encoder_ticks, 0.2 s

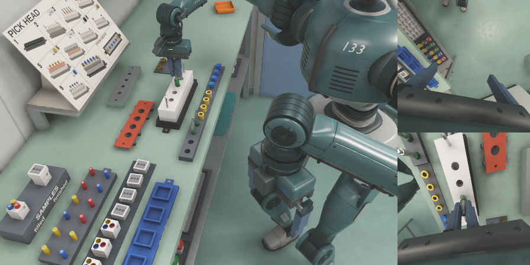R joints 105 93 -106 118 -91 89 -21, 335 -433 115, 0 0 -100, 71 -70 0, 11. L joints 99 46 -76 96 -82 109 -128, 466 229 265, 0 0 -100, 0 100 0, 110. Torso joints 428. Base. Camera 745 491 822, -33 -63 -70, -86 51 -6
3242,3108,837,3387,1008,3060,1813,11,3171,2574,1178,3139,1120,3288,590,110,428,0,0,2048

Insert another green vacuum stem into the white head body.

3236,3107,833,3385,1004,3051,1813,0,3171,2573,1178,3138,1120,3288,590,110,428,0,0,2048
